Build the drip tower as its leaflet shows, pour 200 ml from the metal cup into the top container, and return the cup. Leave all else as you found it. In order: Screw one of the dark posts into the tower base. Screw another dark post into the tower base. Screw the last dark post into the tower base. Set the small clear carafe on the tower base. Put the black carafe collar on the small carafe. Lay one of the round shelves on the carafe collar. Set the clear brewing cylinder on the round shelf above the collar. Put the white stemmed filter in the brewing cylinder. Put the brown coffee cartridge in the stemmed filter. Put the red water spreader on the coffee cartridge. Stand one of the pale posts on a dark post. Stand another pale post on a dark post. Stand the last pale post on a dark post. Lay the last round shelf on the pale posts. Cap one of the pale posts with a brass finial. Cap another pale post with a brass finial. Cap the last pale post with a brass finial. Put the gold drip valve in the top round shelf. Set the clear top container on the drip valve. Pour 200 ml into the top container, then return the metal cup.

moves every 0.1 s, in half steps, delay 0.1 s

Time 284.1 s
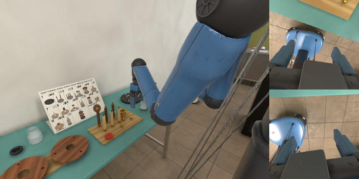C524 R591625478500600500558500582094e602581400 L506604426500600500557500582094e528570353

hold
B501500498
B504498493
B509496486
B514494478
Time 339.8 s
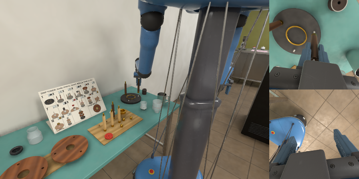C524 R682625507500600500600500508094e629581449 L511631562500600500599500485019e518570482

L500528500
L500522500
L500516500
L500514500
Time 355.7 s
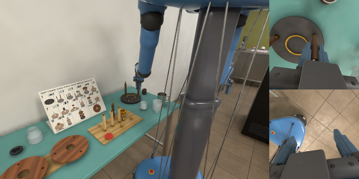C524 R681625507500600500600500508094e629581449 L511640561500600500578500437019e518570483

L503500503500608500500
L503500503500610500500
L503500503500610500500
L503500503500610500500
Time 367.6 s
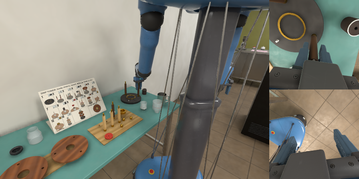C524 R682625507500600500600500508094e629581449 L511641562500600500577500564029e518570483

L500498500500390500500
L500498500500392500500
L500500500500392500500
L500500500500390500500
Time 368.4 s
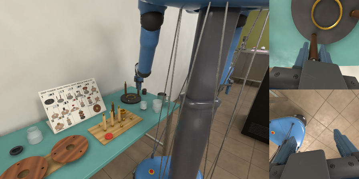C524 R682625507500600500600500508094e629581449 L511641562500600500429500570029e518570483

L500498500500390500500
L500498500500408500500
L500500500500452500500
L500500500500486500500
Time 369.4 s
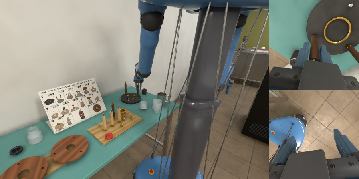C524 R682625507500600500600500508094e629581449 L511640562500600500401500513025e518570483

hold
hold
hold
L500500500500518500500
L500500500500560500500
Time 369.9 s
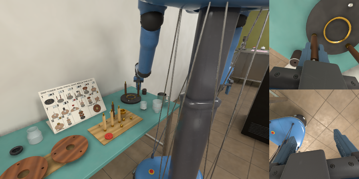C524 R682625507500600500600500508094e629581449 L511640562500600500401500515019e518570483

L500500500500596500500
L500500500500608500500
L500500500500608500500
L500500500500608500500
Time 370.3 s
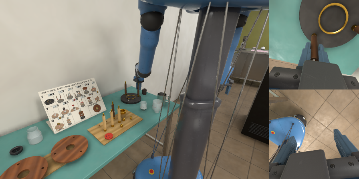C524 R682625507500600500600500508094e629581449 L511640562500600500435500576019e518570483

L500500500500610500500
L500500500500610500500
L499500502500610500500
L499500502500608500500
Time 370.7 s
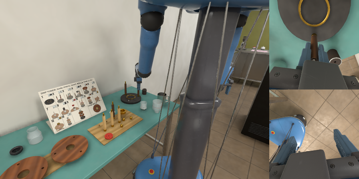C524 R682625507500600500600500508094e629581449 L512641562500600500512500599019e518570483

L499500502500610500500
L499500502500610500500
L499500502500608500500
L499500502500610500500
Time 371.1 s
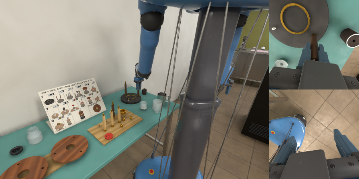C524 R682625507500600500600500508094e629581449 L511641561500600500582500558019e518570483

L499500502500610500500
L501500503500610500500
L501500503500610500500
L501500503500610500500
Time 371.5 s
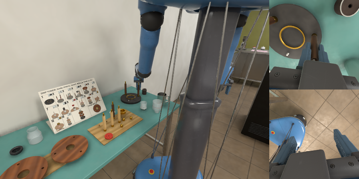C524 R682625507500600500600500508094e629581449 L511641561500600500597500478019e518570483

L501500503500608500500
L501500503500608500500
L501500503500610500500
L503500503500610500500
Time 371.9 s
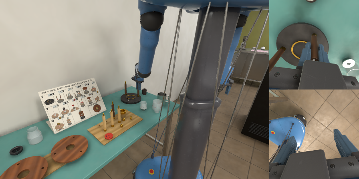C524 R682625507500600500600500508094e629581449 L511641562500600500549500413019e518570483

L503500503500610500500
L504500502500610500500
L502500501500610500500
L502500501500610500500
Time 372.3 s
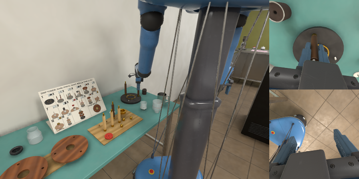C524 R681625507500600500600500508094e629581449 L511641562500600500469500405019e518570483

L502500501500610500500
L502500501500610500500
L501500503500594500515
L501500503500552500509
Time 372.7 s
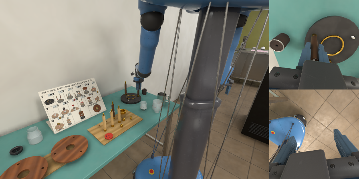C524 R682625507500600500600500508094e629581449 L511641562500600500410500457019e518570483

hold
hold
hold
hold
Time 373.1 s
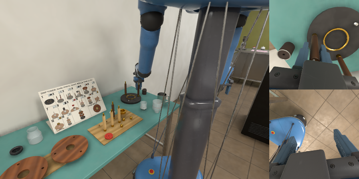C524 R682625507500600500600500508094e629581449 L512641562500600500404500471029e518570483

L499500497500488500500
L499500497500454500500
L500500500500428500500
L500500500500420500500
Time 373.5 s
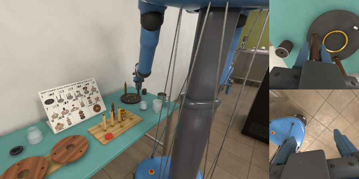C524 R682625507500600500600500508094e629581449 L511641562500600500414500449029e518570483

L500500500500430500500
L500500500500462500500
hold
hold
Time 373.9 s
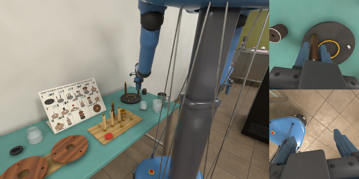C524 R682625507500600500600500508094e629581449 L511641562500600500441500420029e518570483

L500498500500500500471
hold
hold
hold
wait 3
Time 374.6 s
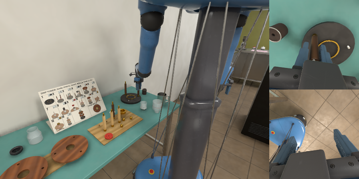C524 R682625507500600500600500508094e629581449 L511641562500600500441500420028e518570483

hold
hold
hold
L502500501500514500500
L502500501500546500500
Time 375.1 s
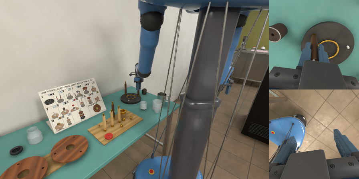C524 R681625507500600500600500508094e629581449 L511641562500600500440500420019e518570483

L500500500500574500500
L499500502500584500500
L501500503500572500500
L502500501500540500500
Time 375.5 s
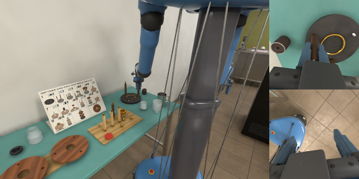C524 R682625507500600500600500508094e629581449 L511641562500600500408500460019e518570483

hold
hold
L502500501500502500518
hold
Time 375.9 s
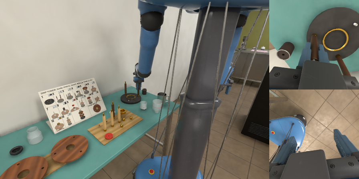C524 R682625507500600500600500508094e629581449 L511641562500600500405500470019e518570483

hold
L500500500
L498500499500498500500
L498500499500462500500
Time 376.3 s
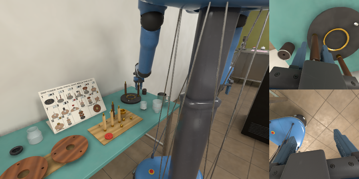C524 R682625507500600500600500508094e629581449 L512641562500600500404500471037e518570483

L500498500500422500500
L500480500500434500500
L501456498500472500500
L501430498
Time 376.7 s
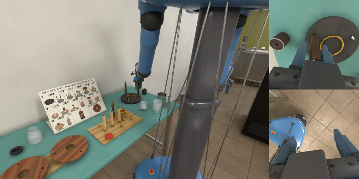C524 R682625507500600500600500508094e629581449 L511638562500600500424500435037e518570482

L500414500
L498424499498492499500
L496448500497478497500
L490468502497470497500
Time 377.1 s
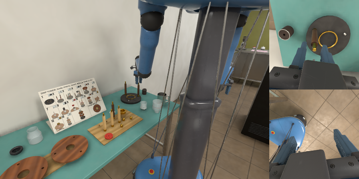C524 R682625507500600500600500508094e629581449 L511622562500600500428500430037e517570483

L483480504497466497500
L477488503497464497500
L471492501497462497500
L467496497497462497500
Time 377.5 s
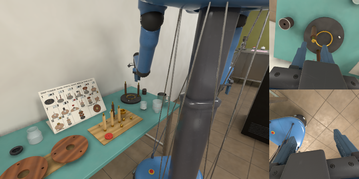C524 R682625507500600500600500508094e629581449 L507618563503600498449500414037e515569485

L463498495497464497500
L461500495500464496500
L456502491500464496500
L454504485499464497500
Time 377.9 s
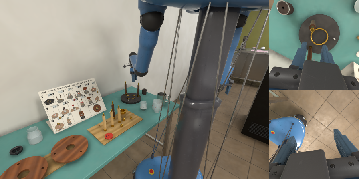C524 R682625507500600500600500508094e629581449 L499617561507600499476501403037e511568484

L453504483499464497500
L449504477500462496500
L447506472500462496500
L445506466500464496500
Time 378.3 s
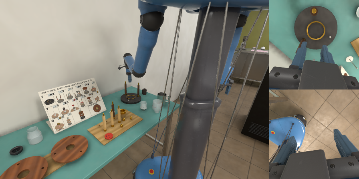C524 R682625507500600500600500508094e629581449 L488618557510599501504500400037e507570481

L442506463502464496500
L439506460502462496500
L438506455500464496500
L437504452502464496500
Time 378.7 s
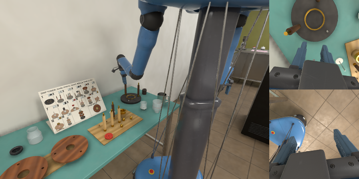C524 R682625507500600500600500508094e629581449 L475620548513599505533500405037e503572474

L438504446502462496500
L439502442502462496500
L442502441502464496500
L445500440501464498500
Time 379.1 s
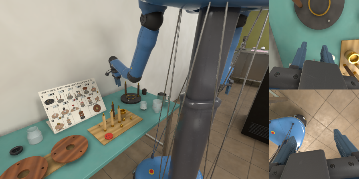C524 R682625507500600500600500508094e629581449 L461621536514598510558500419037e500574466

L447498439503464499500
L451494441503464497500
L455494442503464497500
L453492446503462499500
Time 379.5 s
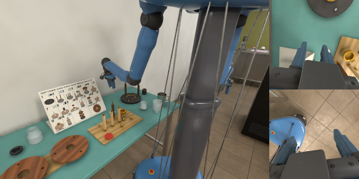C524 R682625507500600500600500508094e629581449 L450620523513598516578500438037e500576459

L454490449503462499500
L457488452503464497500
L458488455503464497500
L459490457503464499500
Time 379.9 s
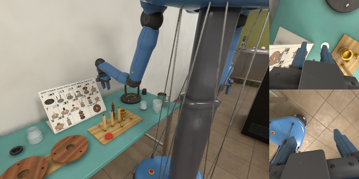C524 R682625507500600500600500508094e629581449 L440618512509597522593500462037e499577454

L460488462503464499500
L461488464503462499500
L461488464504462502500
L462490467504464502500
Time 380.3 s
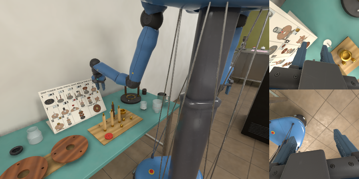C524 R682625507500600500600500508094e629581449 L431615503503596526600500490037e499577451

L463490469504464500500
L465488470504464500500
L465488470504464502500
L466490473504462502500
